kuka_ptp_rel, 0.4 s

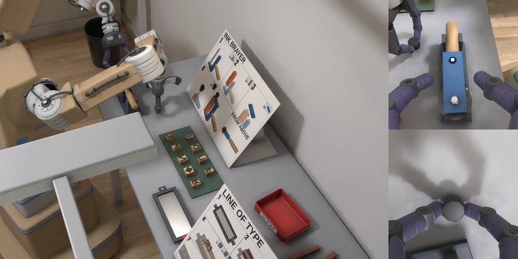R joints 119 26 -125 93 -65 21 -77, 443 -259 24, 0 0 -100, -62 -78 0, 20, tips 0 -18 146, 0 18 146. L joints 120 -4 -135 74 10 45 -168, 400 -106 126, -25 -66 -71, -94 35 0, 46, tips 0 32 146, 0 -31 147. Torso joints 380. Base. Camera -356 -1225 1266, 49 47 -74, 72 -69 4

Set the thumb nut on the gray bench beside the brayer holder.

R: PTP_REL {A1 0.60, A2 0.17, A3 0.05, A4 0.04, A5 -0.36, A6 0.47, A7 -0.23}
R: GRIP(5.4)
L: PTP_REL {A1 0.10, A2 0.03, A3 0.00, A4 0.22, A5 0.00, A6 -0.15, A7 0.00}
L: GRIP(46.4)
